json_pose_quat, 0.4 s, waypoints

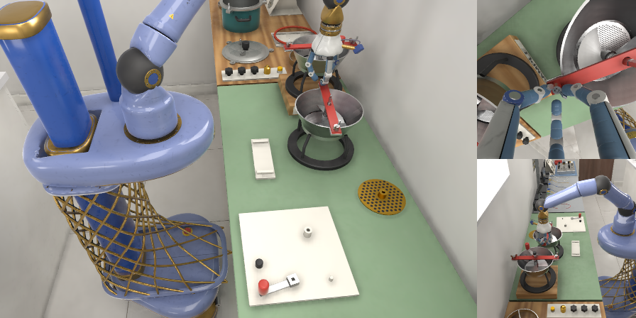R 583 156 190, 1 0 -100, -87 -50 -1, 21, tips 0 -19 147, 16 9 147, -16 9 147. Base. Camera 234 -757 755, 6 71 -70, 100 -9 -1
{"arm": {"position": [0.583, 0.156, 0.190], "rotation": [0.001, -0.865, 0.502, -0.005], "gripper": 0.021, "thumb": [0.000, -0.019, 0.147], "index": [0.016, 0.009, 0.147], "middle": [-0.016, 0.009, 0.147]}, "base": [0.000, 0.000, 0.000]}

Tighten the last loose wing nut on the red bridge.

{"arm": {"position": [0.582, 0.155, 0.197], "rotation": [0.001, -0.904, 0.427, -0.005], "gripper": 0.034, "thumb": [0.000, -0.026, 0.147], "index": [0.020, 0.014, 0.146], "middle": [-0.022, 0.012, 0.147]}, "base": [0.000, 0.000, 0.001]}
